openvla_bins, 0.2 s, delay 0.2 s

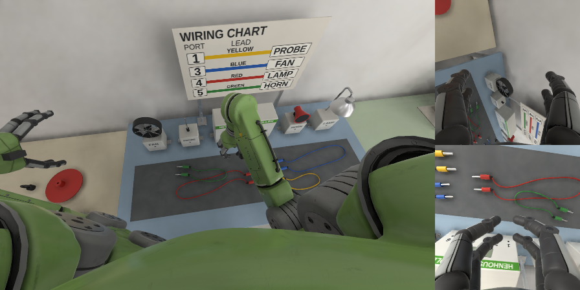R 57 22 656, 1 46 89, -96 25 -12, 19, tips 18 -18 146, 18 17 146, -18 17 146, -18 -17 146. L -488 -16 480, 1 -31 95, 4 -95 -31, 126, tips 18 74 147, 18 -74 147, -18 -74 147, -18 74 147. Base. Head -9 63. Camera 770, 0 -45 -89

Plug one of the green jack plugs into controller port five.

108 131 133 129 117 105 46 128 128 128 128 128 128 128 128 128 128 128 128 128 128 128 128 128 128 255 128 128 128 128 128 128 128 128 128 128 128 128 128 128 128 128 128
